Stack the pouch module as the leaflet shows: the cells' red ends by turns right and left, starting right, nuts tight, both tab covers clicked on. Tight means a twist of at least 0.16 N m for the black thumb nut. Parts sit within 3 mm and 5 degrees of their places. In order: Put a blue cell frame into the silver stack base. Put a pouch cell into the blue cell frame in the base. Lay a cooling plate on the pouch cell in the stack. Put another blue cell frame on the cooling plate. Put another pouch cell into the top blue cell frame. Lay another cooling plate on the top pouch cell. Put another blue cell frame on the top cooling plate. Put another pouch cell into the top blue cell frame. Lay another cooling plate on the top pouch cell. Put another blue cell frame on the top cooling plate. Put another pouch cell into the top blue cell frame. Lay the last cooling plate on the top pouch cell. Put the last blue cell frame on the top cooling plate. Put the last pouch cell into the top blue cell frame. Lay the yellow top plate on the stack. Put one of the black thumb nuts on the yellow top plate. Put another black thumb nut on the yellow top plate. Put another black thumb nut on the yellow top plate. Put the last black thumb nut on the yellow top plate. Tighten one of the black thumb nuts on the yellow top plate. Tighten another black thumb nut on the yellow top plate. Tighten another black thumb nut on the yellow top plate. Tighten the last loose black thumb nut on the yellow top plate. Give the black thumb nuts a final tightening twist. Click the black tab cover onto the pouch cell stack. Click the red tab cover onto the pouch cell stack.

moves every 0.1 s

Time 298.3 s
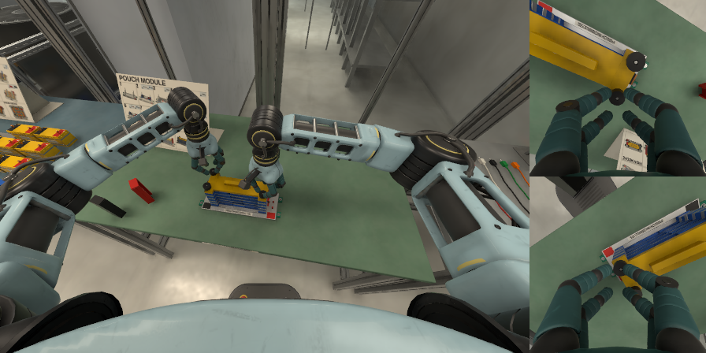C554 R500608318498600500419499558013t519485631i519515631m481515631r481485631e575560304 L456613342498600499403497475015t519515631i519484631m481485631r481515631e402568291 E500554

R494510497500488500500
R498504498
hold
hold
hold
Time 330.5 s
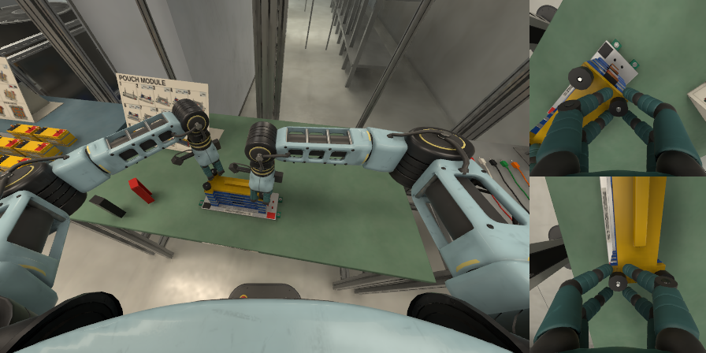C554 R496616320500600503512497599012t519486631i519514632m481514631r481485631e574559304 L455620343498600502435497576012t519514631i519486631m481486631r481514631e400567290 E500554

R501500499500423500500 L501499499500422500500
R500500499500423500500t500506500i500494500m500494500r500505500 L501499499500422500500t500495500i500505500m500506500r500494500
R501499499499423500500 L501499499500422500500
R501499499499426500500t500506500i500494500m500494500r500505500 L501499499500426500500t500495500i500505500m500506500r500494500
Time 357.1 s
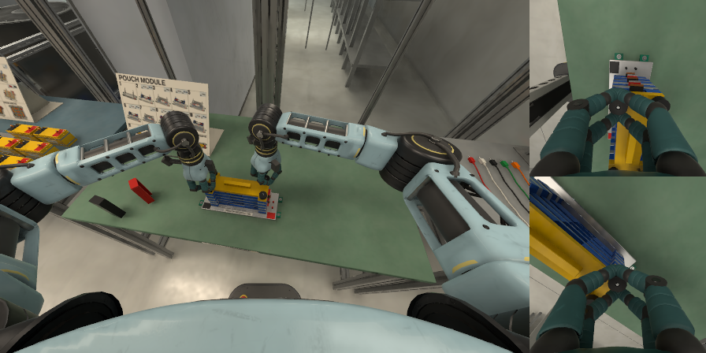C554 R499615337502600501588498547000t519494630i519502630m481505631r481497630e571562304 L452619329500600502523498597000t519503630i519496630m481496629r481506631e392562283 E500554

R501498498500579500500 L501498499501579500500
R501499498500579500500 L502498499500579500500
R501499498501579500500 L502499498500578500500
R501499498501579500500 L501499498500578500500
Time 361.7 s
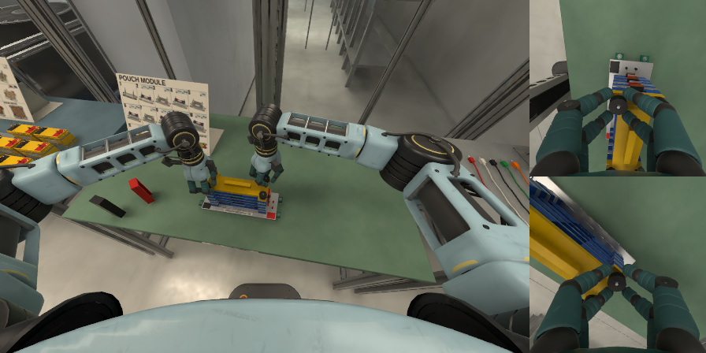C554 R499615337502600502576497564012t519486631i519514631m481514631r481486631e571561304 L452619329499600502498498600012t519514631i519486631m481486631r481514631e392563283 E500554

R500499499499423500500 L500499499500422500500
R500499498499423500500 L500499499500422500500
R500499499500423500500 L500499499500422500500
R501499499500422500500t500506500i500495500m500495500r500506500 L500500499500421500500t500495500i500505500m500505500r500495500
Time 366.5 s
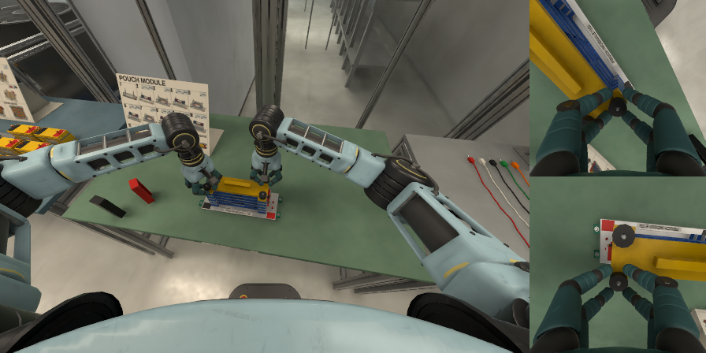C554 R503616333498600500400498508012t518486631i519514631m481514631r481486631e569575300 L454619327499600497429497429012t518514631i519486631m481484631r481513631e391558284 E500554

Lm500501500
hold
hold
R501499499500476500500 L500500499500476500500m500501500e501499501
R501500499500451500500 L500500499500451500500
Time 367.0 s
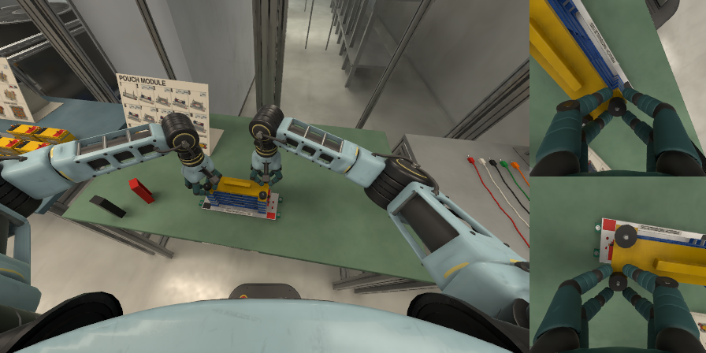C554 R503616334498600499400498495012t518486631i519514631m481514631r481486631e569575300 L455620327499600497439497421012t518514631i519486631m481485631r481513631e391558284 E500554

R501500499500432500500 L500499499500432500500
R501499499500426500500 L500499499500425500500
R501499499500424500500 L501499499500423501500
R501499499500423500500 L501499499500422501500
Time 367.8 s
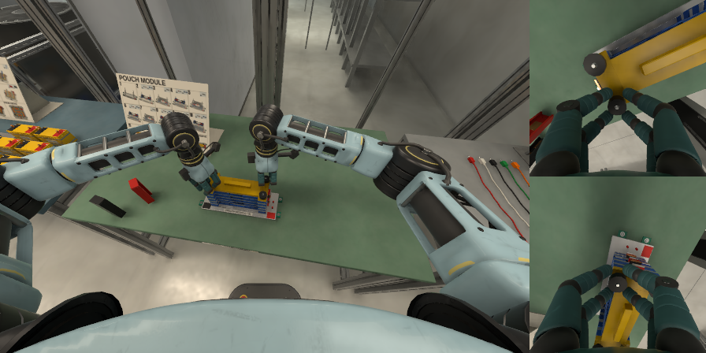C554 R504616338501600498519498402012t518486631i519514631m481514631r481486631e571568303 L455619329503600499587497451012t518514631i519486631m481486631r481514631e391559284 E500554

R501500499500423500500 L501499498500422500500
R501500499500423500500 L501499499500422500500
R501500498500422500500 L501499499500422500500
R501499499500422500500 L501500499500422500500
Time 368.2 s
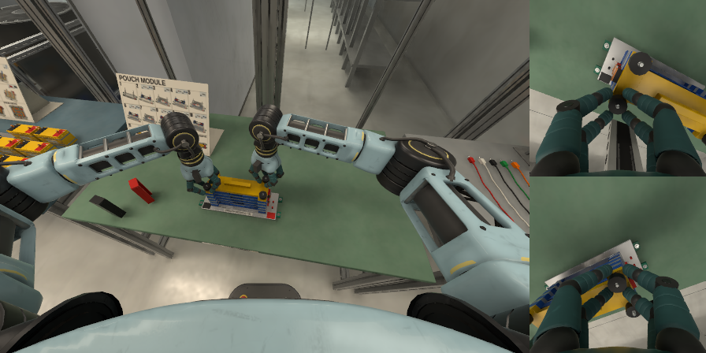C554 R501616339503600500587497451012t518486631i519514631m481514631r481486631e571565304 L454619330503600501593497536012t518514631i519486631m481486631r481514631e392561284 E500554

R501499499500422500500 L501499499500422501500e501502501
R501499499500423500500 L501499499500422501500
R501499499500423500500 L501499499500421501500
R500499499499423501500 L501499499500421500500
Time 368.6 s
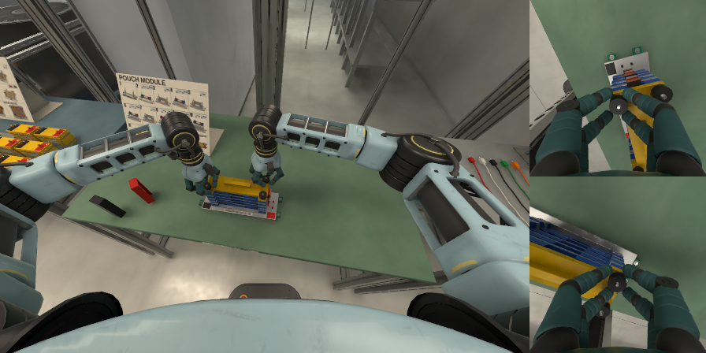C554 R499616338502600502593497536012t518486631i519514631m481514631r481486631e571562304 L453619329500600502531498595012t518514631i519486631m481486631r481514631e392562284 E500554

R500499499499422501500 L501500499500422500500
R501499498500422500500 L501500500500422500500
R501499498500422500500 L501500499500422500500
R502499499500423500500 L501499499500422500500
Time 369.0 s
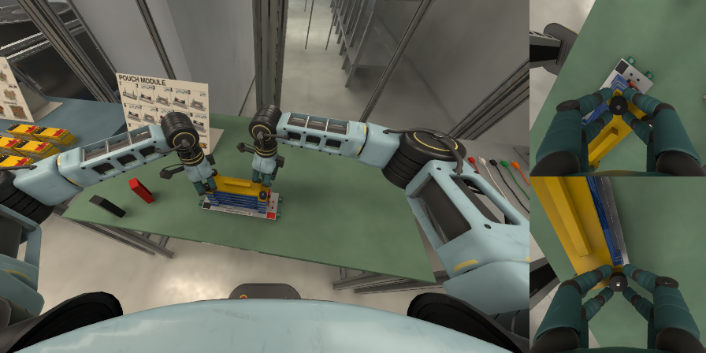C554 R499615335501600502532498595012t518486631i519514631m481514631r481486631e571560304 L452619328498600502446498584012t518514631i519486631m481486631r481514631e392564283 E500554

R501499499500423500500 L501499499500422500500e502502501
R501499499500422500500t500504500i500496500m500496500r500504500 L501499499500422500500t500494500i500504500m500506500r500495500
R501500499500422500500 L501500499500421500500
R502500499500426500500t500504500i500496500m500496500r500504500 L501500499500425500500t500494500m500506500r500495500
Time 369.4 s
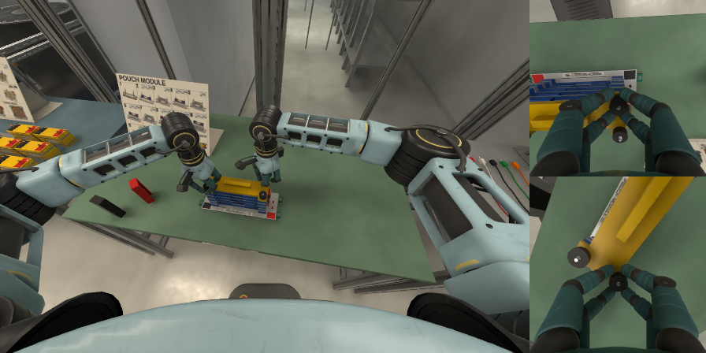C554 R500616333499600502448498585006t518489631i519511631m481511631r481489631e572558305 L453619327497600500401498511004t518509632i519489631m481490631r481510631e392565283 E500554

R501500499500447500500t500505500i500496500m500496500r500504500 L501500499500446500500t500494500i500504501m500506500r500495500
R501499499500470500500i500496500m500496500r500504500 L501500498500470500500i500504500r500501500
Rt500505500i500501500m500496500r500504500 Li500505500
Ri500502500m500496500r500504500 Lt500498499i500501500m500503499r500499500
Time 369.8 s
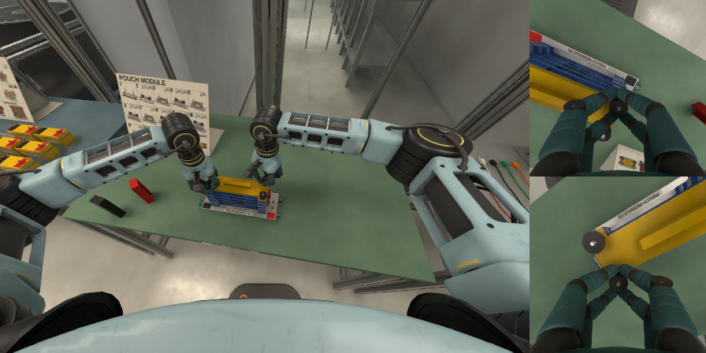C554 R502616333498600501421498561000t518494631i519510631m481508631r481493631e572557305 L454619327498600499403498475000t518505632i519492631m481494632r481509631e392566283 E500554

Rt500503499i500495499m500496499r500504499 Lt500494497i500508497m500509496r500491497
Rt500506497i500488496m500491496r500509496 L500499499t500491495i500513494m500514493r500486494
R501500499500514500500i500489496m500492496r500508496 L500499499500513500500t500491495i500513493r500486493
R501499499500537500500t500505498i500491497 L501498498500537500500t500490495i500514493m500514493r500486493
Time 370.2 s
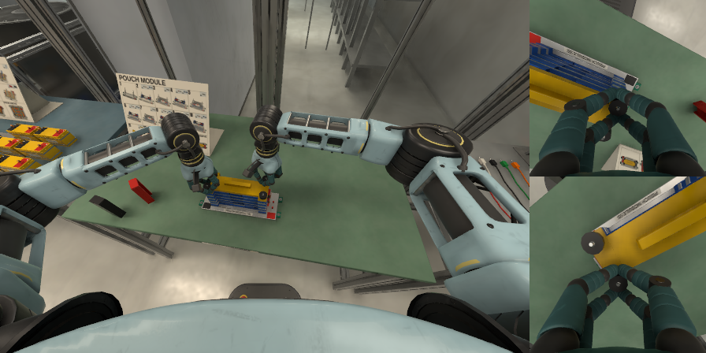C554 R501616333498600501425498566000t518494631i519507631m481506631r481494631e572557305 L454620327498600499402498482000t518504631i519493631m481498630r481504630e393566282 E500554

R501499499500558500500t500506497i500490496m500491496r500509496 L501498498500559500500t500490495i500515492m500514493r500487494
R501499499500571500500t500507497m500490496e498508499 L502498498500572500500i500514493m500512493r500488494
R501499499500575500500t500508496i500488494m500488494r500511494 L502499498500577500500t500491496i500514493m500513492r500485493
R501499499501577500500t500509496i500487494m500487494r500513494 L502499498500579500500m500514492r500484492
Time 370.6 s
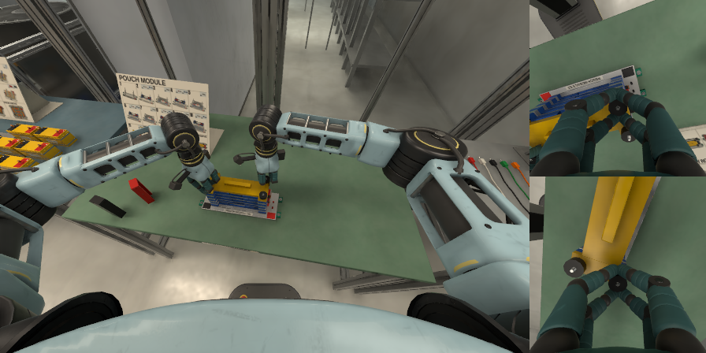C554 R499616334500600502493498600000t518494631i519506631m481506631r481495630e571559304 L453620327498600501417498556000t519502630i519494630m481498630r481506631e392565283 E500554

R502499499501577500500t500510495i500485493m500485493r500514493 L502499498500579500500
R502499499501578500500t500511495i500484492m500484492r500516492 L501500498500579500500t500490495r500483491e500492503
R502499499500578500500 L501500498500579500500i500515492
R501499499500578500500 L501500499500579500500
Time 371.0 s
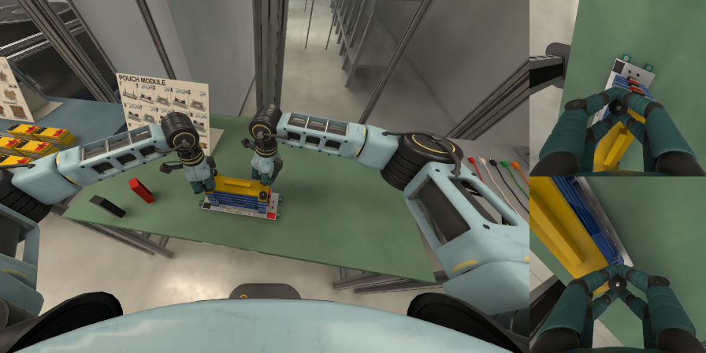C554 R499616337502600501572498569000t519494631i519505631m481506631r481495631e571561304 L452619329499600502491498600000t519502630i519494630m481497630r481508631e392563283 E500554

R501499499500578500500 L502499499500579500500t500493496i500513494m500513493r500484492
R501499499501577500500 L502499499501579500500t500490495i500516492m500515492r500481491
R501499499501577500500 L502498499501578500500t500492496i500514493m500514493r500483492
R501499499501577500500 L502498498501578500500t499490495i500516492m500515492r500481491
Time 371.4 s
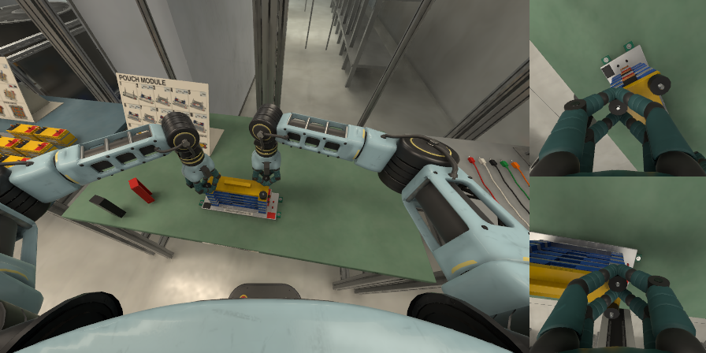C554 R500615339502600500599498489000t519494631i519505631m481506631r481495630e571563304 L453619330501600502571498570000t519502630i519493631m481497631r481508632e392561284 E500554

R501499499500578500500 L502499499500578500500m500515491
R501499499500578500500 L502499499500579500500
R501499499500578500500 L502499499500579500500
R501499498500578500500 L502498498500579500500i500518491m500516491r500482490e501495502
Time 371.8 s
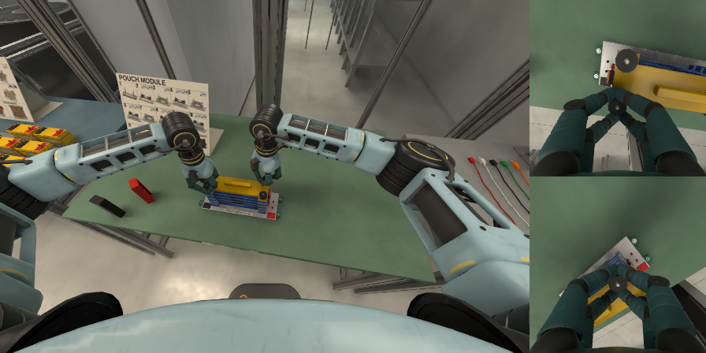C554 R503615339502600498555498417000t519495631i519505631m481506631r481495630e571565303 L455619330502600500599498489000t519502630i519492631m481497631r481507632e392561284 E500554

R501499499500578500500e498511497 L502498498500578500500
R501499498500577500500 L502499498500578500500
R501499498500577500500 L502499498500578499500
R501499498500577500500 L501499498500579500500
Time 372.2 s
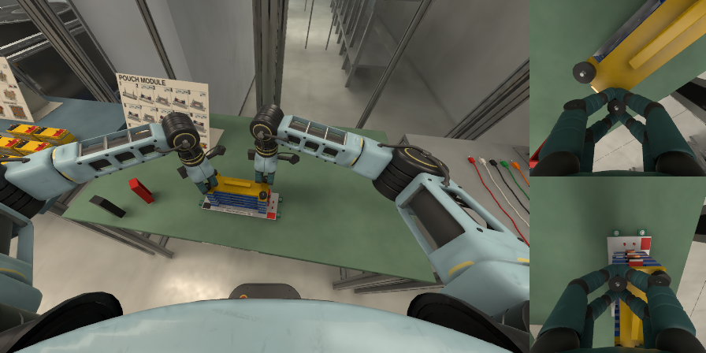C554 R504616337500600498471498404000t519494631i519505631m481506631r481495631e571569302 L455619329502600498554497416000t519502630i519492631m481497631r481507631e392559284 E500554

R501499499500578500500 L501499498500579500500
R501500499500578500500 L501498499500579500500e501495502
R501499498500578500500 L502498499500578500500
R501499498500578500500 L502498499500578500500
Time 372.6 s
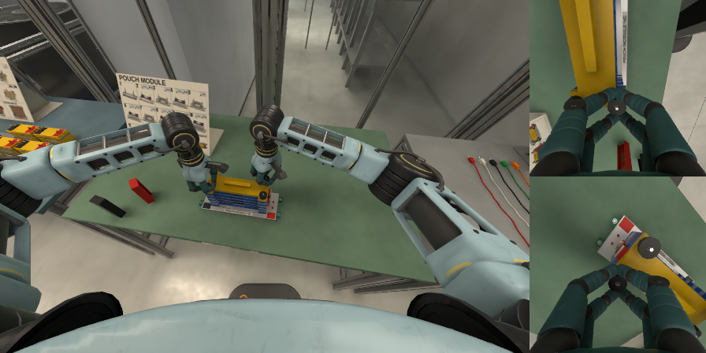C554 R504616334498600499408498461000t519494631i519505631m481506631r481495631e570572301 L455619327500600497469498405000t519502631i519492631m481497631r481507631e392558284 E500554

R501499498500564500500t500510495i500486493m500486492r500513493 L502499499500565500500t500492496i500516492m500514493r500484492
R501499498500541500500t500503498i500495497m500494497r500505497 L502500499500542500500t500500498i500508496m500504497r500493496
R501500499t500495500i500505500m500504500r500495500 Lt500508500i500498499m500493500r500503499
Rt500492500i500509500m500508500r500491500 Lt500511501i500494500m500489501r500506500
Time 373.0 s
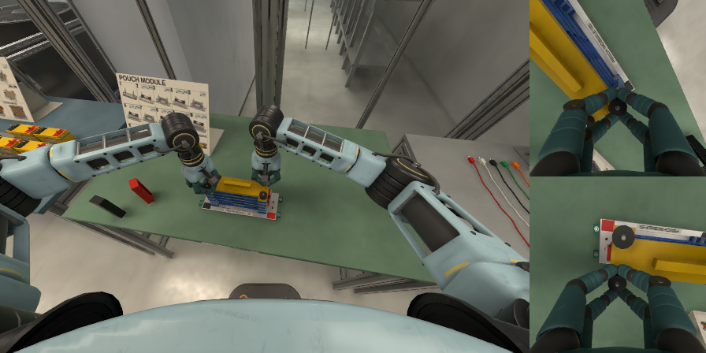C554 R503616333498600500400498506000t519492631i519507630m481508631r481493630e569574300 L455620327499600498429498429000t519507630i519492630m481494630r481509631e392557284 E500554

Lt500508501
Rr500494501 L501499499m500491501r500504500
Lm500494501
Lm500498500
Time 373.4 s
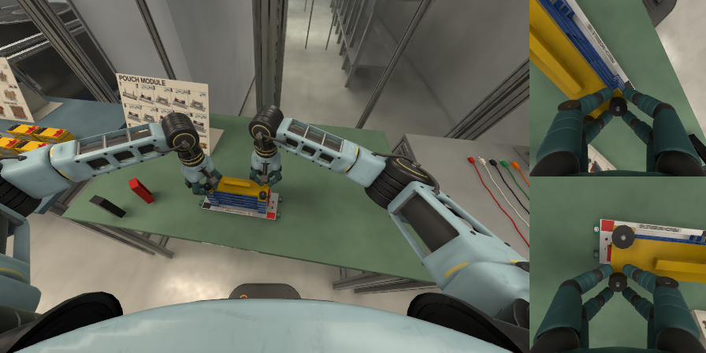C554 R503616333498600500400498507012t519486631i519514631m481514631r481486631e569575301 L454619327499600498429498430011t519514631i519486631m481485631r481514631e391558284 E500554

hold
Lm500501500
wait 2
R501499499500476500500 L501500499500476500500
R501499499500452500500 L500500499500451500500
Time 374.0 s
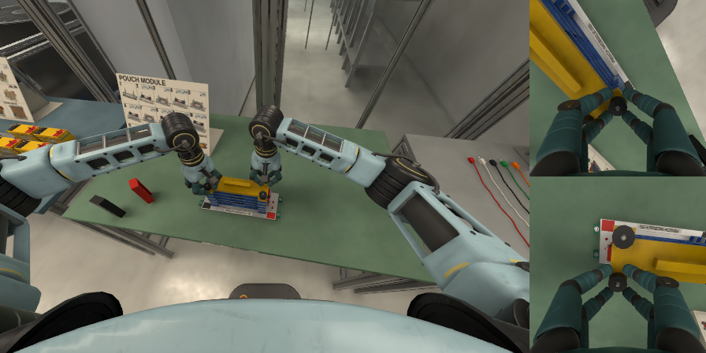C554 R503616333498600499400498501012t519486631i519514631m481514631r481486631e569574301 L454620327499600498433498426011t519514631i519486631m481485631r481514631e391558284 E500554

R501500499500433500500 L500500499500432500500e501500501
R501500499500426500500 L500499499500425500500
R501500499500423500500 L501499499500423500500
R501499499500422500500 L501499500500422500500
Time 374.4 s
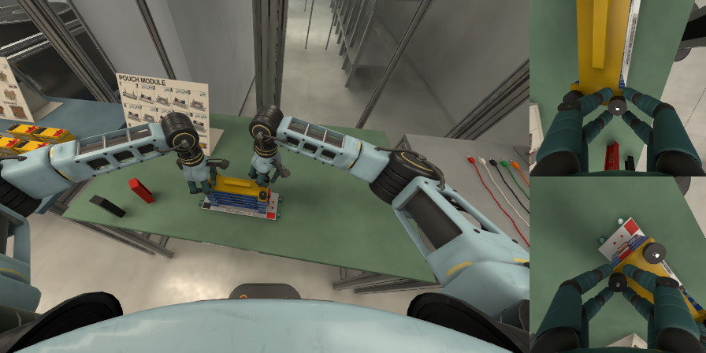C554 R504616335499600498428498430012t519486631i519514631m481514631r481486631e570571302 L455619328501600497506497400011t519514631i519486631m481486631r481514631e391558284 E500554

R501499499500422500500 L501499499500422500500
R501499500500422500500 L501500499500421500500
R501499500500423500500 L501499498500421501500
R501499500500423500500 L501500498500421501500
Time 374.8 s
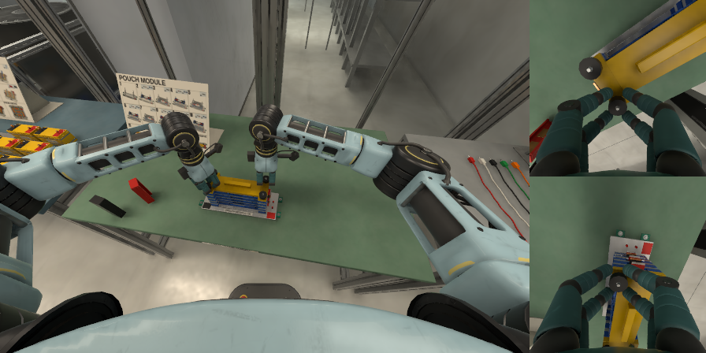C554 R504616338501600498508498400012t519486631i519514631m481514631r481486631e571567303 L455620330503600499581497442011t519514631i519486631m481486631r481514631e392560284 E500554

R501500499500423500500 L501499498500422501500
R501500499500422500500 L501499499500422500500
R502500498500422500500 L501499499500422500500e500501500
R502499498500422501500 L501499499501422500500
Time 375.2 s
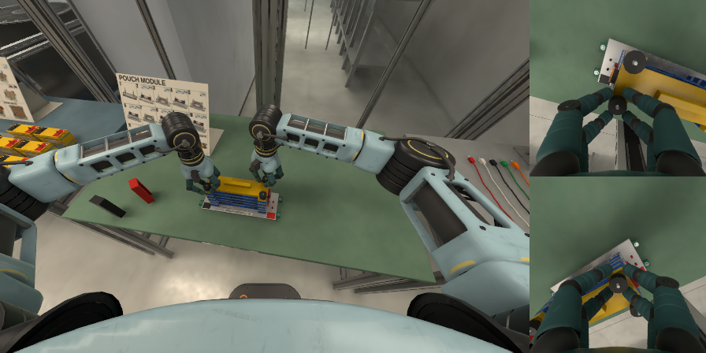C554 R502616339503600499582497443012t519486631i519514631m481514631r481486631e571564304 L454619330503600501597497526011t519514631i519486631m481486631r481514631e392561284 E500554

R502499498500423501500 L501499499500422501500
R501499498500423500500 L501499498500422501500
R501499498500423500500 L501500499500422500500
R501499499500422500500 L501500499500421500500
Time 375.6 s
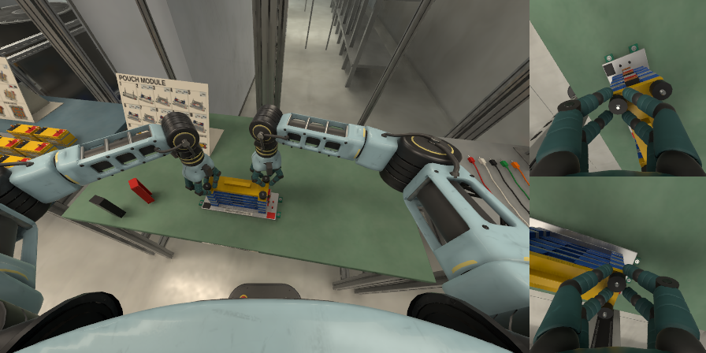C554 R499616338502600501597498526012t519486631i519514631m481514631r481486631e571562304 L453619329501600502541498591011t519514631i519486631m481486631r481514631e392562284 E500554

R501499499500422500500 L500500499500421500500
R501499499500422500500 L501499498500422500500
R501499499500423500500 L501499498500422500500
R501499499500423500500 L501499498500422501500e501501501
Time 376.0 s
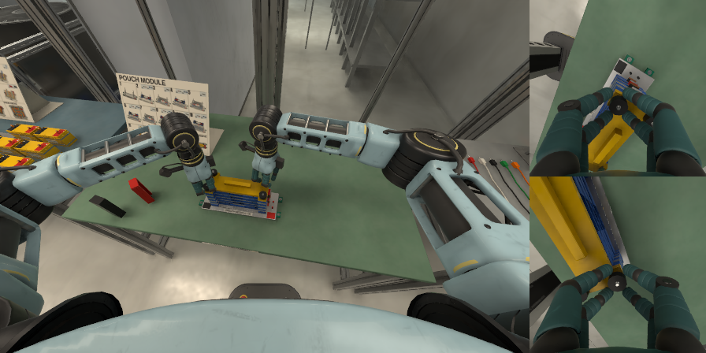C554 R499616335501600502541497591012t519486631i519514631m481514631r481486631e571559304 L452619328499600502456498590011t519514631i519486631m481486631r481514631e392564283 E500554

R501499498500423500500 L501499499500422500500
R501499498500422500500t500505500i500496500m500496500r500505500 L502499499500422500500t500494500i500505500m500506500r500495500
R501499498500422500500 L502499499500421500500
R500499499500426500500t500505500i500496500m500496500r500506500 L501499499500425500500t500494500i500505500m500506500r500495500
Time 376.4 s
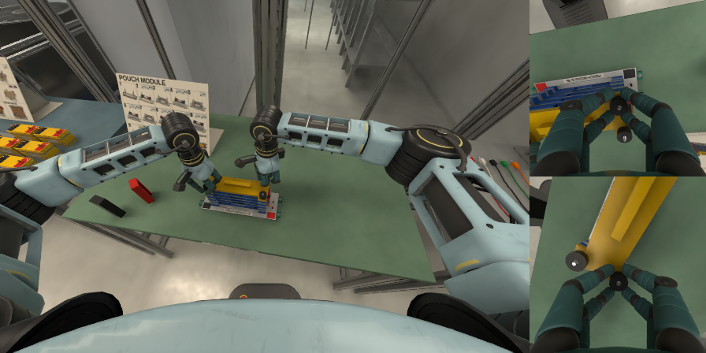C554 R500616333499600502457497590007t519489631i519512631m481512631r481489631e572558305 L453619327497600500403497522004t519510631i519489631m481489631r481511631e392565283 E500554

R500499499500447500500t500505500i500496500m500496500r500506500 L500500499500446500500t500495500i500505500m500506500r500499500
R500499499500470500500t500505500i500501500m500496500r500506500 L500500499500470500500i500505500m500505500r500501500
Ri500501500m500496500 Lt500497498i500505498m500505498r500495498
Rm500496500 Lt500492496i500511495m500511495r500488496
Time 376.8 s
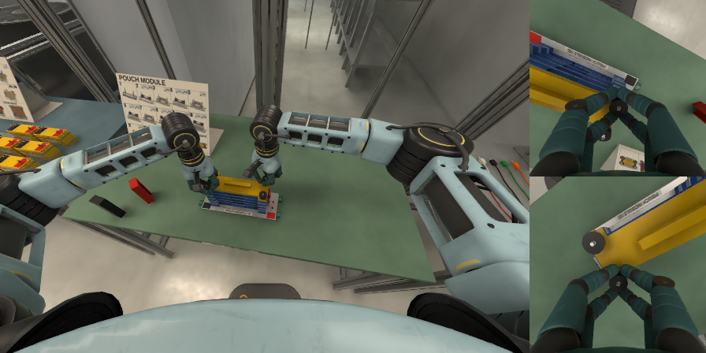C554 R501615333498600501421497561000t519494631i519511631m481508631r481494632e572557305 L454619327498600499403497476000t519506632i519493632m481494632r481509631e392566283 E500554

Rt500504498i500493498m500495498r500506497
Rt500507497i500488496m500490495r500511494 Lt500494497i500508496m500508496r500492497
R501500499500514500500t500506497i500490497m500491496r500510495 L501499498500513500500t500493497i500510495m500510495r500490496
R501500499500537500500t500505498i500493498m500493497r500509496 L501499498500537500500t500492496i500512494m500512494r500488494
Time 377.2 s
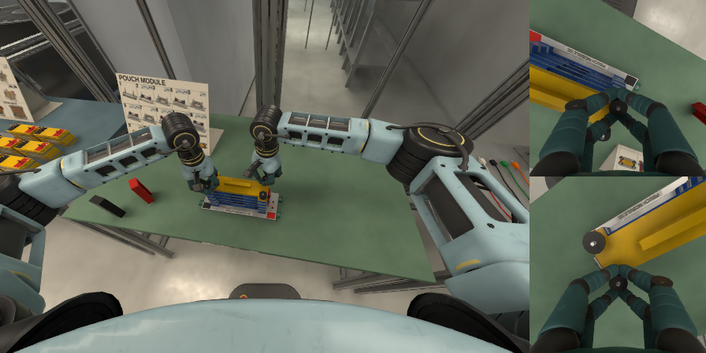C554 R501616333498600501422498563000t519496631i519508630m481507631r481495631e572557305 L454619327498600499403497478000t519505631i519493631m481495631r481506630e392566283 E500554

R501500499500558500500 L501499498500559500500r500489495
R501500498500571500500i500493497m500492496r500509496 L501499498500572500500t500491496i500514494m500510495r500489495
R502500498500575500500t500507497i500491496m500490495r500511495e498510499 L501499497500577500500t500490495i500515492m500512493r500486493
R502500499500577500500t500508496i500490495m500488494r500513494 L501499498500578500500t500489495i500517492m500513493r500484492
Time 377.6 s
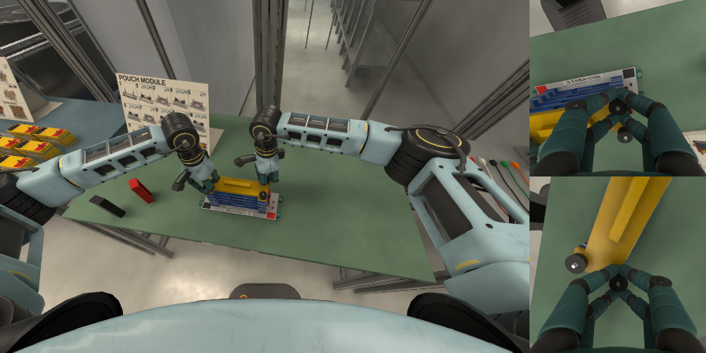C554 R499616333499600502482498598000t519495631i519507631m481507631r481496631e572558304 L453620327498600501411498546000t519505630i519493631m481498630r481506631e392565283 E500554

R502500499500578500500t500509496i500488494m500487494r500514493 L501499498500579500500i500517491
R501499499500578500500t500510495i500487493m500485493r500516492 L501499498500579500500
R502500499501578500500t500511495i500485493m500483492r500517491 L501499498500579500500e501493503
R502500499501578500500 L502499498500579500500
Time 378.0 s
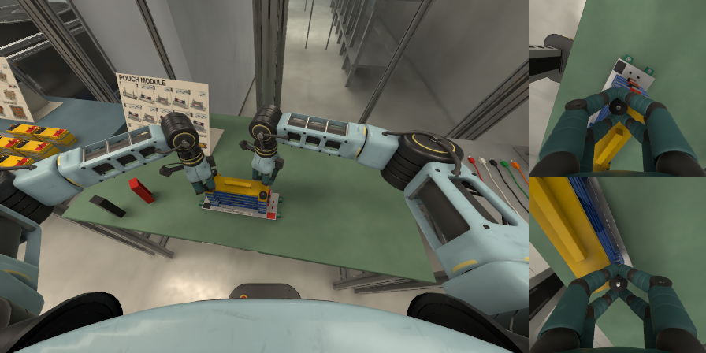C554 R499616336501600502564498577000t519496631i519507630m481507631r481496631e571561304 L452620328499600502480498598000t519504631i519494631m481498630r481507631e392563283 E500554

R502500499501578500500 L502499498500579500500
R502500499500577500500 L502499499500579500500
R502500499500577500500i500485492 L502499499501579500500m500514492
R502500499500578500500 L502499499501579500500
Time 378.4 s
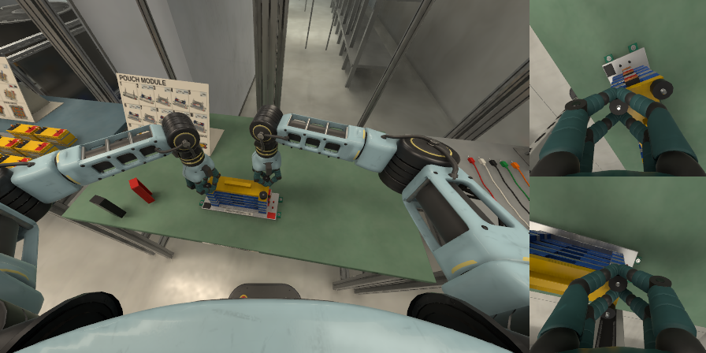C554 R500616338502600500600498501000t519496631i519507630m481507631r481496631e572563304 L453620330501600502563498577000t519504630i519493631m481497630r481507632e392562284 E500554

R502499499500578500500 L502499499501578500500
R502499499500578500500 L502499499500578500500
R502499499500577500500 L502499499500578500500e500493502
R501499499500577500500 L503499499500579500500
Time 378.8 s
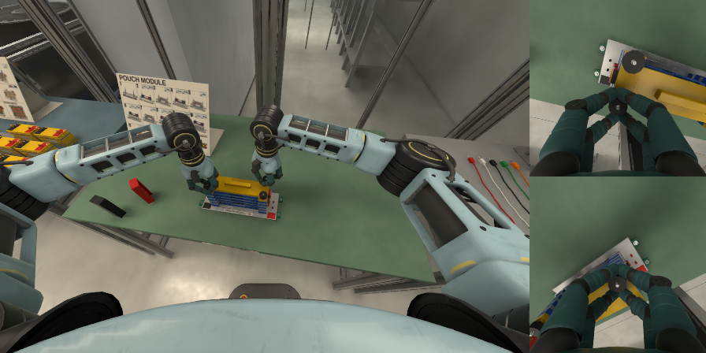C554 R503616339502600498564498423000t519496631i519507630m481507631r481496631e572566303 L454620330502600500600498500000t519504630i519493631m481497630r481507632e392561284 E500554

R501499499500578500500m500483491 L502498498500579500500
R501499499500578500500 L502498498500579500500
R501499499500578500500 L501499499500578500500
R501499499500578500500 L501499499500578500500
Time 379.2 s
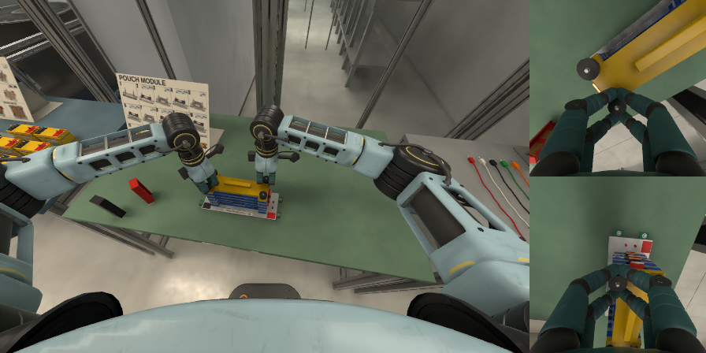C554 R504616337500600498482498402000t519496631i519507630m481507631r481496631e571568302 L455620329502600498563498423000t519504630i519493631m481497630r481507632e392559284 E500554

R501499499500578500500 L501499499500578500500
R501499499500578500500 L501499498500579500500
R501499499500577500500 L501499498500579500500
R501499499500577500500e494514496 L501499498500579500500
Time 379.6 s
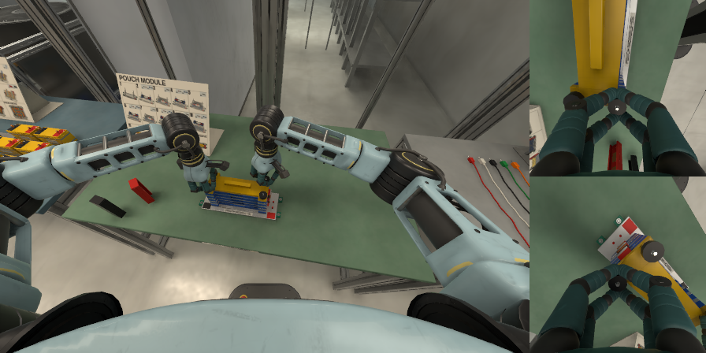C554 R504616334498600499413498451000t519496631i519507630m481507631r481496631e570571301 L455620328500600498480498402000t519504630i519493631m481497630r481507632e392558284 E500554

R501500499500564500500t499509495i500487493m500485492r500514492 L501499499500565500500t500491495i500515492m500512493r500485491
R501500499500542500500t499501498i500495497m500494496r500505496 L501499499500542500500t500499498i500507496m500503497r500493495
Rt499493500i500504500m500503499r500494499 Lt500507500i500497499m500493500r500503499
R502500499t500491500i500507501m500507500r500490500 Lt500509501i500493500m500490501r500506500
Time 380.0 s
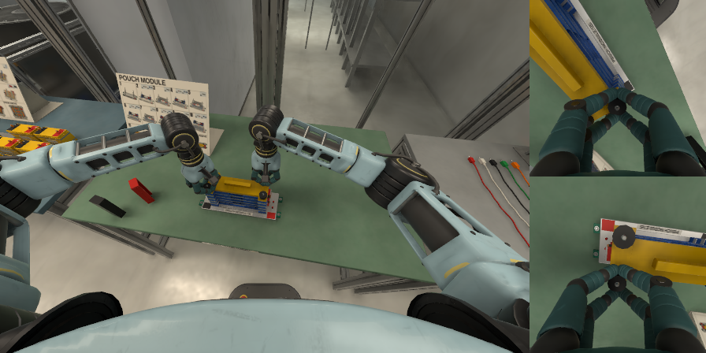C554 R503616333498600499400498506000t519494630i519507630m481508630r481495630e569575301 L454620327499600498430498429000t519506630i519493630m481495629r481508631e391558284 E500554

Rt500492501 L502499499m500491502
Rt500494501r500492501 Li500494501m500492502
Rr500496501 Lt500502500i500497500m500495501r500502500
Rt500499500r500499500 Li500499500m500498500
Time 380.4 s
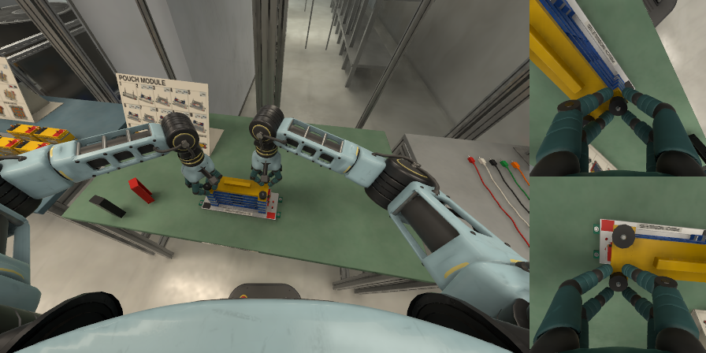C554 R503616333498600500400498507012t519486631i519513631m481514631r481486631e569575300 L454619327499600498429498430011t519513631i519486631m481486631r481513631e391558284 E500554

hold
Rt500501500 Lm500501500
hold
hold
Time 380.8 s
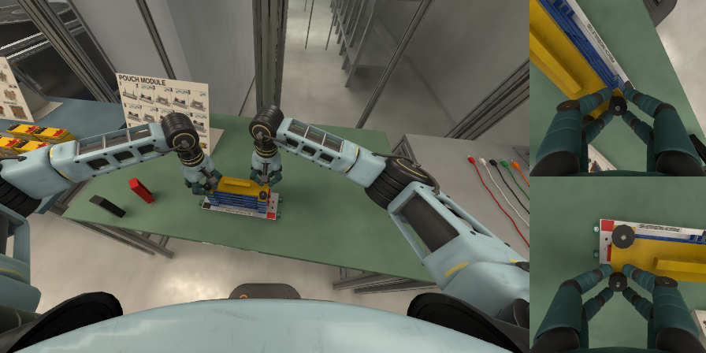C554 R503616333498600499400498507011t519486631i519513631m481514631r481486631e569575301 L454619327499600498429498430012t519514631i519486631m481486631r481514631e391558284 E500554

R501499499500476500500 L501499499500475500500e502498502
R500499499500451500500 L501499499500451500500
R501499499500432500500 L501500499500432500500
R501499499500425500500 L501500499500425500500
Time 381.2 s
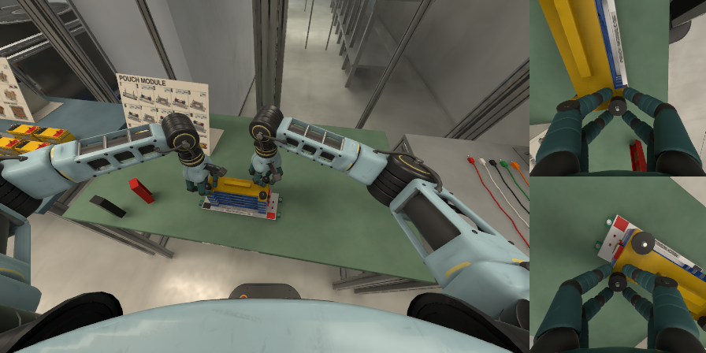C554 R504616334498600498410498457011t519486631i519513631m481514631r481486631e569573301 L455620328500600497474498404012t519514631i519486631m481486631r481514631e392558284 E500554

R502499499500423500500 L500500499500422500500
R501499499500423500500 L500500498500422500500
R501500498500423500500 L501499498500422500500
R501500498500423501500 L501499498500422500500e501501501
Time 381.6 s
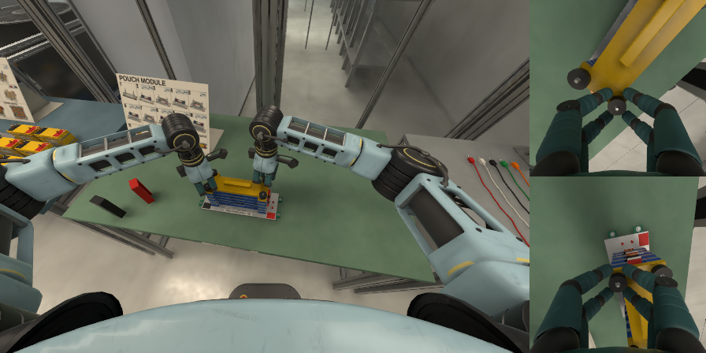C554 R504616337500600498475498403011t519486631i519514631m481514631r481486631e570569302 L455620329502600498558497418012t519514631i519486631m481486631r481514631e392560284 E500554

R501500498500422501500 L501499499500422500500
R501499499500422500500 L501499499500421500500
R501499499500422500500 L501500499500421500500
R501499500500423500500 L501500499500422501500
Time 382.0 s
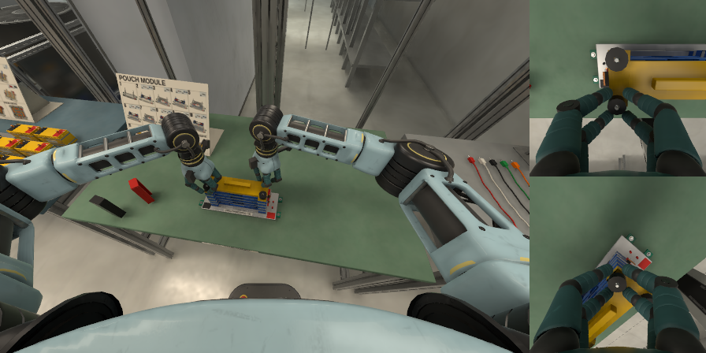C554 R503616339502600498559497419011t519486631i519514631m481514631r481486631e571566303 L454620330503600500600497493012t519514631i519486631m481486631r481514631e392560284 E500554

R501499499500423500500 L501500499500422501500
R501499499500423500500 L501500499500422501500
R501500499500422501500 L501499499500422500500
R501500499500422501500 L501499499500422500500e500501500
